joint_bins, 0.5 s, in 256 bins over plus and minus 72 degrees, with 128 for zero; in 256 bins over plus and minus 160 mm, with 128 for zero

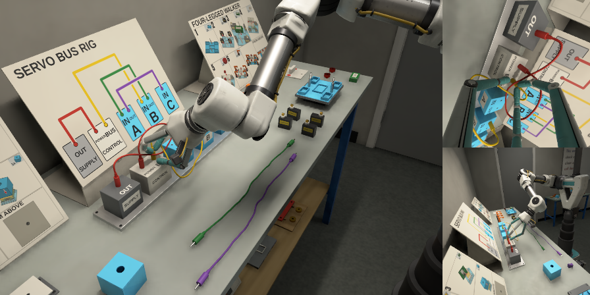R joints 109 -1 -123 97 56 -73 121, 697 121 95, 71 -12 -69, 68 -12 72, 16, tips 0 -23 199, 6 7 195, -9 7 196. Torso joints 325. Base. Camera 214 674 610, 39 -72 -57, -88 -47 -1

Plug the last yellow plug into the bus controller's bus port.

129 128 128 128 129 129 127 22 128 125 128 127 129 128 128 129 129 129 128 128 128
